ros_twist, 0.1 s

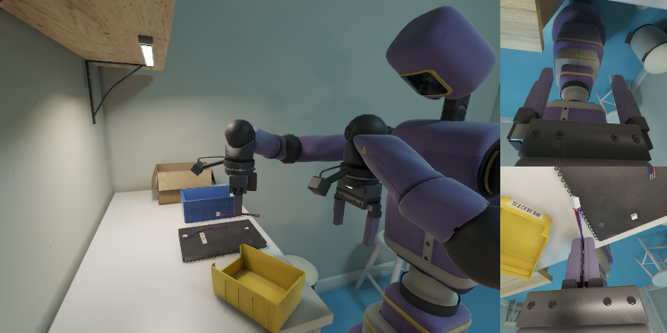R 445 -184 112, 0 0 -100, -35 -94 0, 2. L 277 -1 133, 0 0 -100, 0 -100 0, 68. Camera 608 317 349, -34 -91 -24, -94 35 3

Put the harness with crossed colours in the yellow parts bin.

right_twist: {linear: {x: 0.007, y: 0.217, z: -0.001}, angular: {x: -0.02, y: 0.02, z: -1.09}}
right_gripper: {position: 0.000}
left_twist: {linear: {x: -0.002, y: 0.003, z: 0.001}, angular: {x: 0.00, y: 0.00, z: 0.00}}
left_gripper: {position: 0.068}
